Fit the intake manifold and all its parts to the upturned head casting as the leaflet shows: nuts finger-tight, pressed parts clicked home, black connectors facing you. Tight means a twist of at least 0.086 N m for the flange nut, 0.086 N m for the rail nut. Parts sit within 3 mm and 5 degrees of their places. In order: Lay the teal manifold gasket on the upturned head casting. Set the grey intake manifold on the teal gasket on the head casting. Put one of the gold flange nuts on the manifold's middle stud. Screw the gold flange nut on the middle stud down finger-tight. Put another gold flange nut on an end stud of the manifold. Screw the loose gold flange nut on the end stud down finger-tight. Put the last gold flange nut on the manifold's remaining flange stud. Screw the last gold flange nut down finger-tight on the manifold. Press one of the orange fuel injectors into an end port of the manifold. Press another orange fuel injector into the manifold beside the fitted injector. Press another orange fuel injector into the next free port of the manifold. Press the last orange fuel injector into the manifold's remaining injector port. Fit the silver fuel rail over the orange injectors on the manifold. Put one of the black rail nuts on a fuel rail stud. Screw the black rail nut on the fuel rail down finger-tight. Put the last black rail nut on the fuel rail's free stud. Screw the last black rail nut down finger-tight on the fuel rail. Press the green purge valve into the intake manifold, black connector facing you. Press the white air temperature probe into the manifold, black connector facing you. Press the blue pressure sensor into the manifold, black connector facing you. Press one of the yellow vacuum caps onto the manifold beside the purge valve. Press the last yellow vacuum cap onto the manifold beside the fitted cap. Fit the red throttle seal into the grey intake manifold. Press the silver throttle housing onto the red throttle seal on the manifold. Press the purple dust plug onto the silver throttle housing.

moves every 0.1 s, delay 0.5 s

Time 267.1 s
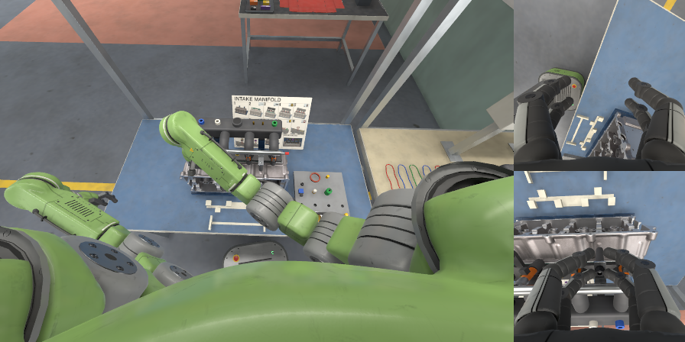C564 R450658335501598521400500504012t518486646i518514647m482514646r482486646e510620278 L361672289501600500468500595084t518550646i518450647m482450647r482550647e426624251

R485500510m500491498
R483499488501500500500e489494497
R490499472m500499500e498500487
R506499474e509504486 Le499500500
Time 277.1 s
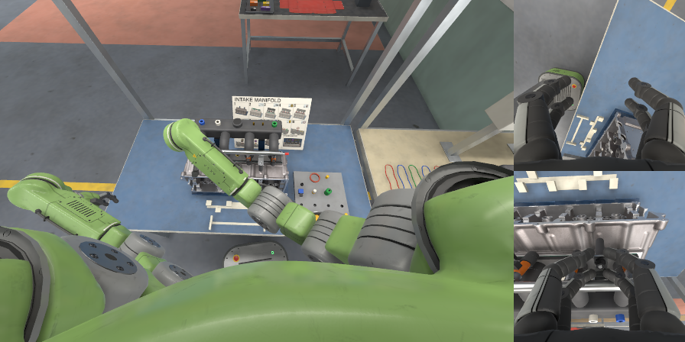C564 R448661340501597526400500504011t518486646i518513647m482512646r482486646e507621279 L361673289500600500468500595084t518550646i518450647m482450647r482550647e426625250

R495501525
R485502509m500491498
R483500485m500497499
R492498472m500501501r500499500
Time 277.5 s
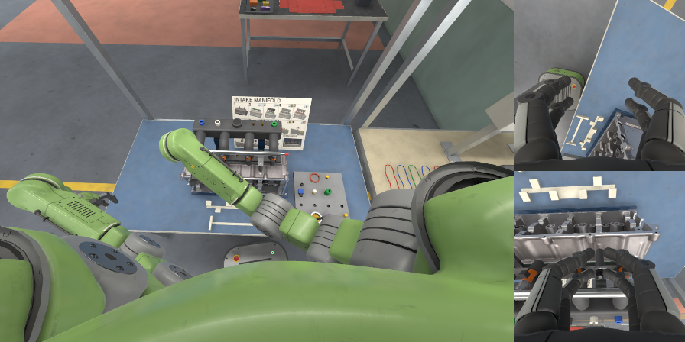C564 R451660335500596527400499504011t518486646i518513647m482515647r482485647e512624277 L361673289501600500468500595084t518550646i518450647m482450647r482550647e426625251

R508498475m500501501r500505498
R518498491r500509497
R519499514r500505498
R510501527r500501500
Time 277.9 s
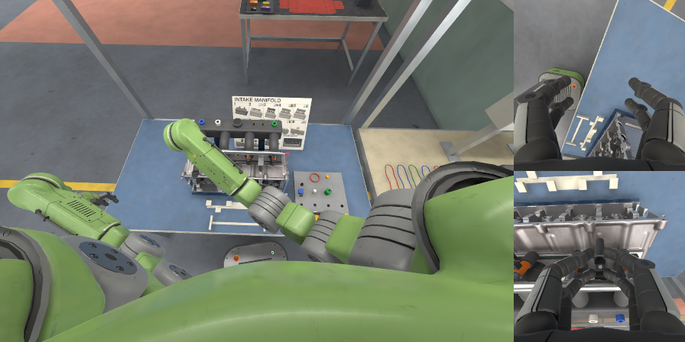C564 R448661340501597526400500504011t518486646i518513647m482513646r482484648e508622279 L361673289500600500468500595084t518550646i518450647m482450647r482550647e426625250

R495501525
R485502508m500491497
R484499485
R491497476m500502501
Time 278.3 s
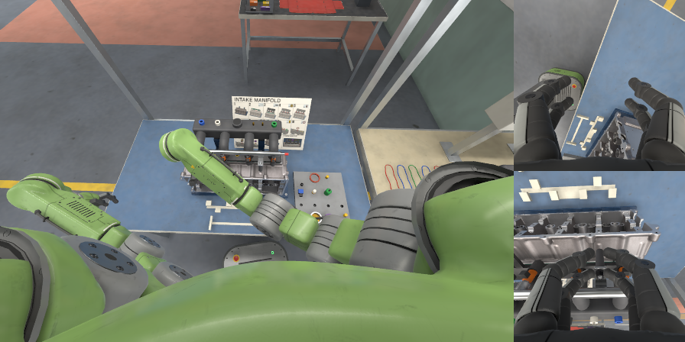C564 R451660334501596527400500504011t518486646i518513647m482514647r482486647e511624276 L361673289501600500468500595084t518550646i518450647m482450647r482550647e426625251

R503496487m500502501
R510494502m500502501r500508497
R509496507r500508497
Rr500504499
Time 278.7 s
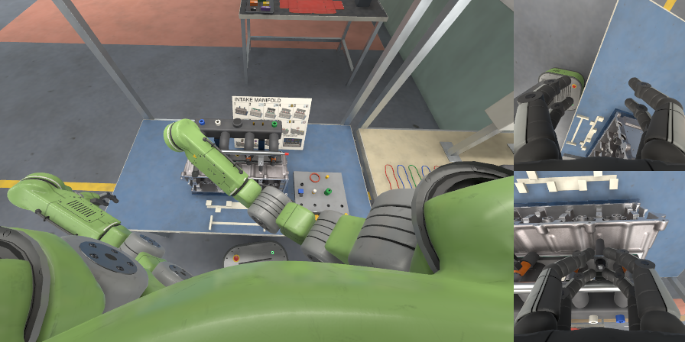C564 R449661341501597526400500504011t518486646i518513647m482510645r482486647e508622280 L361673289500600500468500595084t518550646i518450647m482450647r482550647e426625251

Rr500501500
Rr500499501
hold
hold
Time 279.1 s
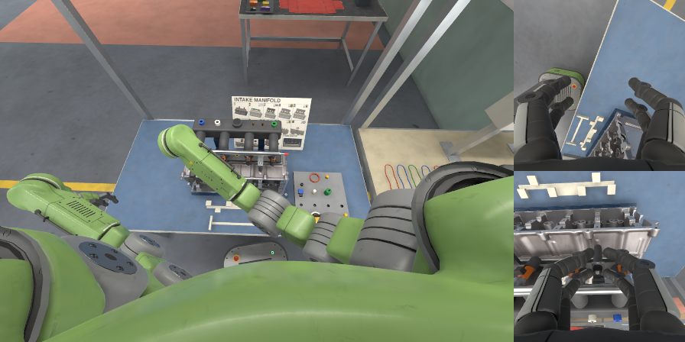C564 R449660337501596527400500504011t518486646i518513647m482513647r482484647e509623279 L361673289500600500468500595084t518550646i518450647m482450647r482550647e426625251

Rr500499500
hold
R500499498
hold
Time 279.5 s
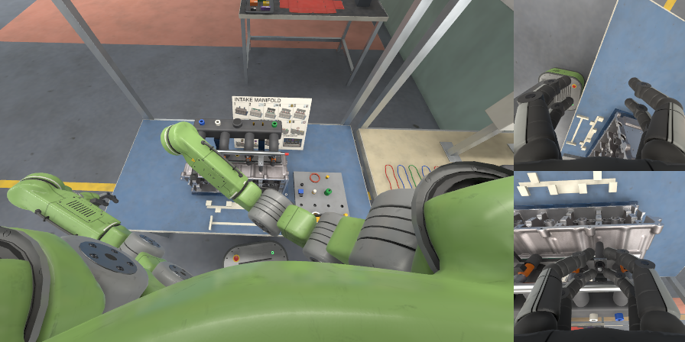C564 R450660338501596526400500504011t518486646i518513647m482514647r482487646e509623278 L361673289501600500468500595084t518550646i518450647m482450647r482550647e427625251

hold
hold
R502500493
R503501488
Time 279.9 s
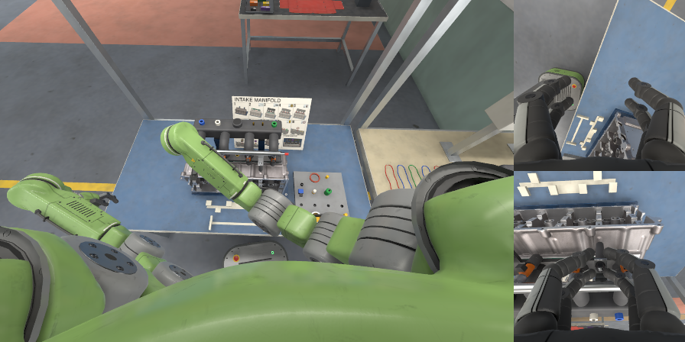C564 R450659338501596527400500504011t518486646i518513647m482514647r482486647e509623279 L361673289500600500468500595084t518550646i518450647m482450647r482550647e426625251

R506502488
R508502491
R506502496
R504501500
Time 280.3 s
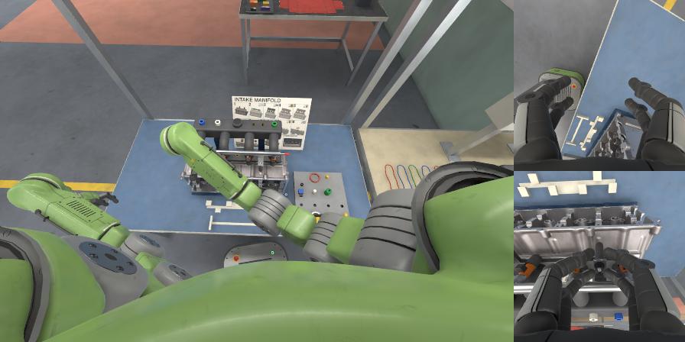C564 R450659337501596526400500504011t518486646i518513647m482514647r482486647e510623278 L361673289501600500468500595084t518550646i518450647m482450647r482550647e427625251

R503500503
R502499505
R502499508
R503499511
